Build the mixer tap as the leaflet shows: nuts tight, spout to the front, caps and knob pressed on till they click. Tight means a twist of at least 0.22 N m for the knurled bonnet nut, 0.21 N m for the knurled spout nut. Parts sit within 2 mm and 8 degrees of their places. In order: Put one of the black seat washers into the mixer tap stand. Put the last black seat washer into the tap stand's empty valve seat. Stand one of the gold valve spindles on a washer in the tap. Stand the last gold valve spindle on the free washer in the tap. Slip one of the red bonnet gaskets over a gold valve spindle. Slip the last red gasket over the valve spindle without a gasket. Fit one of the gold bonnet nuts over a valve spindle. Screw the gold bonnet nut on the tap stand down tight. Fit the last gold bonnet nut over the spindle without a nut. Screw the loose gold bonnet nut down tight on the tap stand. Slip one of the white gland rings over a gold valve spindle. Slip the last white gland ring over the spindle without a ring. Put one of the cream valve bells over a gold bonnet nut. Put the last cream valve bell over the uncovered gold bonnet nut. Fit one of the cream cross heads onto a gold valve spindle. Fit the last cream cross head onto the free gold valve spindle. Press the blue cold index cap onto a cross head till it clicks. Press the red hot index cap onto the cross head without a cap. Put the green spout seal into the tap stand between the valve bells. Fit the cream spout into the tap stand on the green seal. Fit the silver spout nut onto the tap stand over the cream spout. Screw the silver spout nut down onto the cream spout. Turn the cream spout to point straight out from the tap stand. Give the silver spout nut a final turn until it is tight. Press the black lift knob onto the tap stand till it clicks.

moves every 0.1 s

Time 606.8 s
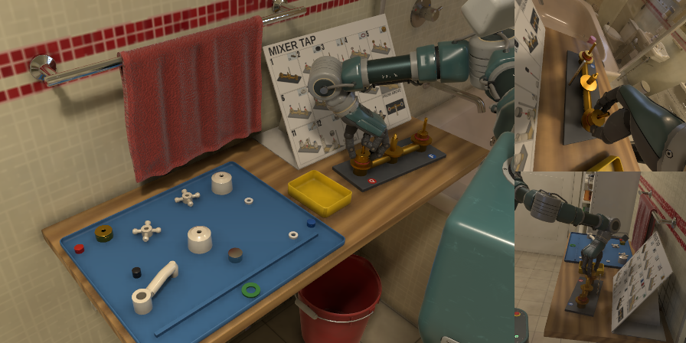C535 R562658494500600500600500502028t515524625i524567626m506567625r490543556l478542551e609588466

hold
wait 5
R500498498500503500500
R500499498500507500500
R500499498500511500500
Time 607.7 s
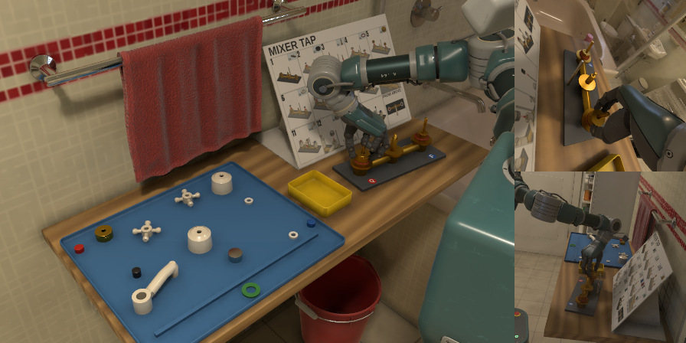C535 R562658494500600500600500496028t515524625i524567626m506567625r490543556l478542551e609588466

R500498498500514500500
R500499499500517500500
R500499499500519500500
R500498499500519500500
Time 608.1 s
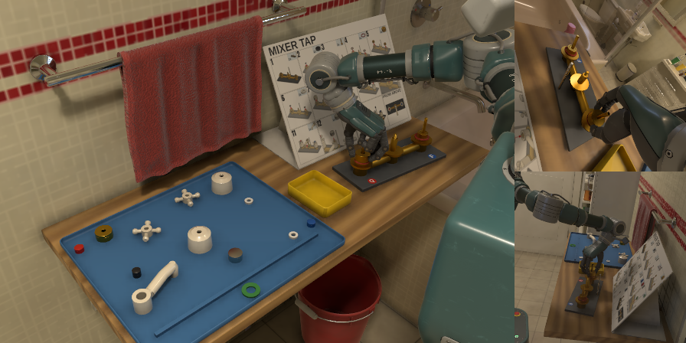C535 R562658494500600500596500472028t515524625i524567626m506567625r490543556l478542551e607589466

R501498499500519500500
R501499499500520500500
R501499498500520500500
R500498498501519500500
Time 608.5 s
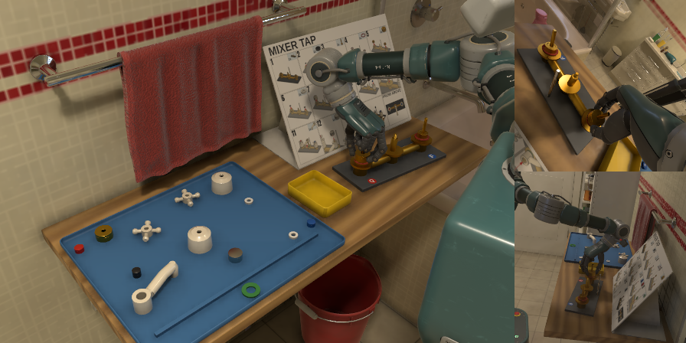C535 R562658494500600500585500447028t515524625i524567626m506567625r490543556l478542551e606590466

R500498498501519500500
R500498499500519500500
R501498499500519501500
R501498498500519501500t502514497m500496499
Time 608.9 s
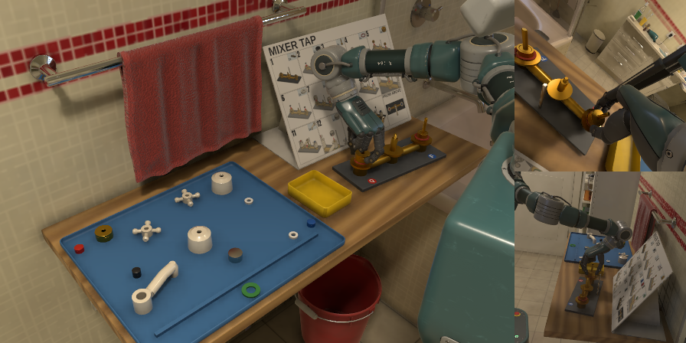C535 R561658494500600500568500426028t515524625i524567626m506567625r490543556l478542551e606591466

R501498498500519500500
R500498498500519500500
R500498498500520500500
R501499498500520500500
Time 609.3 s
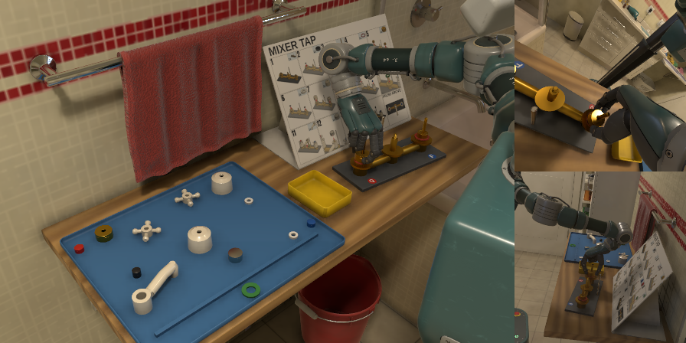C535 R561658494500600500545500411028t514524625i524567626m506567625r490543556l478542551e608592466

R501499498500519500500
R500499498500519500500
R500499498500519500500e505498499
R500499498500519500500
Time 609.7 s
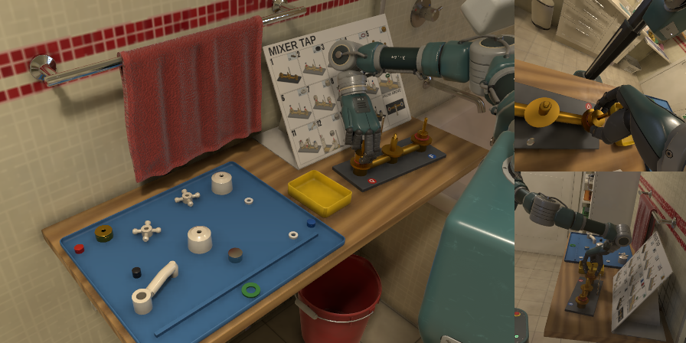C535 R561658494500600500519500402028t514524625i524566626m506566625r490543556l478542551e610592466

R500498498501519501500
R500498498501519501500t503513497i499492498m500497499
R501498498500519500500
R500499498500518500500t503514497i499491498m500496499
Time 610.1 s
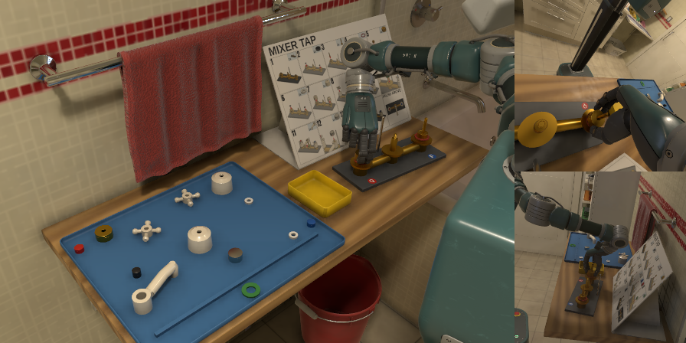C535 R561658494500600500493500400028t514523625i525566626m506566625r490543556l478542551e615591464

R500499498500517500500
R500499498500513501500
R501499499500509500500t503514497i498493498m500497499
R501499498500505500500t503515497i498492498
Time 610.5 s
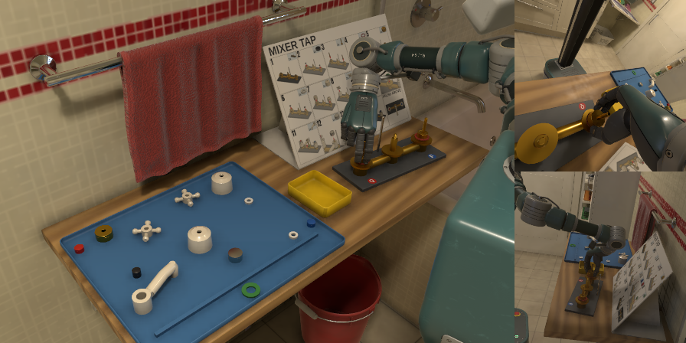C535 R561658494500600500476500403028t514523625i524566626m506566625r490543556l478542551e618591463

hold
Rt503513497i499492498
Rt504514497
Rt504515497
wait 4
Rt503512497i499493498
Rt501505499i499497499m500499499
Rt500499500i500501500m500501500
Rt500499500
Rt500499500i500502500m500502500
R500499499t501498500i500503500m500503500
Rt501496500i500506500m500506500r500500501l500499501
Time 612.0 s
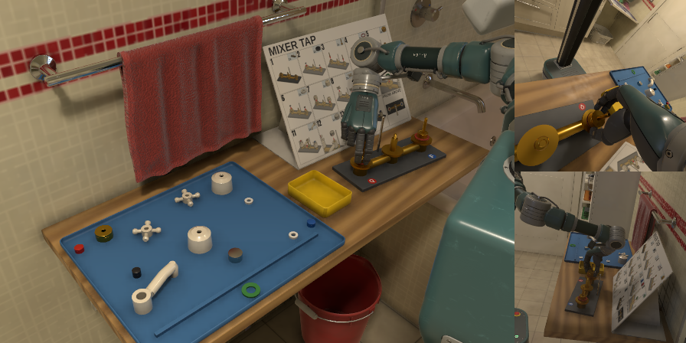C535 R561658494500600500475500403034t514520625i525569626m506569625r490543556l478542551e619591463

Rt501494500i500509500m500508501r500499504l500498503
Rt501497499i499507499m500506500r500497505
Ri499503499r500498506l501498505
Rt500501500l501500504
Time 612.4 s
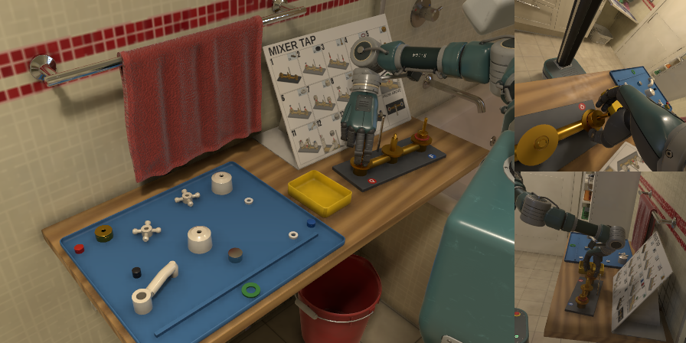C535 R561658494500600500475500403045t515517624i524576625m506576625r490540562l478540555e619591463

Rl501500502
Rr500500502l500500502
R500499498500496500500r500500502
R500499498500492500500r500500502l500500502
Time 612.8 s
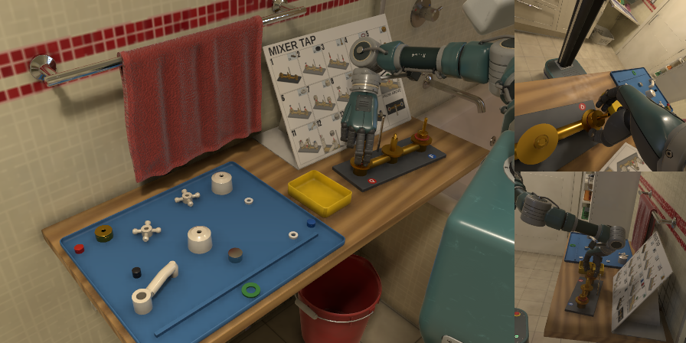C535 R561658494500600500479500402044t515517625i524576625m506576625r490540564l478540558e618591463

R500499499500487500500r500500502
R501499499500484500500l500500501
R500499499501479500500
R500499498501474500500
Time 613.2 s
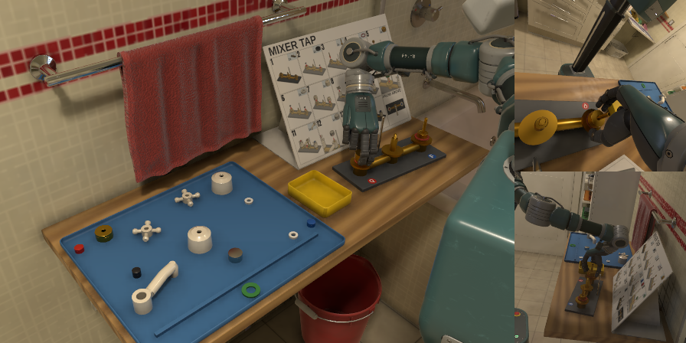C535 R561658494500600500504500400044t515517625i524576625m506576625r490540566l478540559e614592465

R500499498500469500500l501499501
R500499498500466500500
R500499499500465499500e483496504
R501499499500465499500
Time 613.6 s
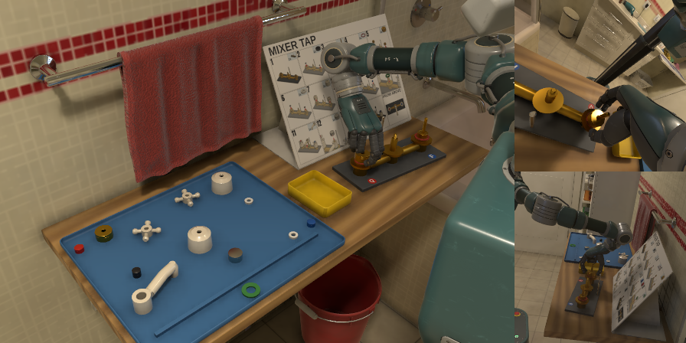C535 R561658494500600500549500413044t515517625i524576625m506576625r490540566l479539560e608591466

R500499499500465499500
R500499498500465500500
R500499498501465500500
R500499498501465500500
